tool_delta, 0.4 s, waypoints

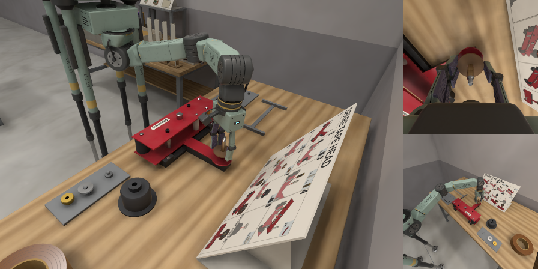R 87 451 522, 0 100 0, 47 0 -88, 54. Base. Camera 522, 3 61 79, 100 -5 0

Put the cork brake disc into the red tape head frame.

R499500511500500500487
